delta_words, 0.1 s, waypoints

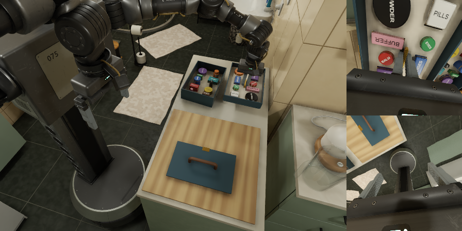R -156 408 368, 0 100 0, -50 0 -86, 110. L 364 742 835, 0 100 0, -95 0 31, 8. Camera 868, 0 77 64, 100 0 0

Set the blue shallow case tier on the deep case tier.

R left 1 near 1 tipaway 0 L up 1 tipaway 0 close 7
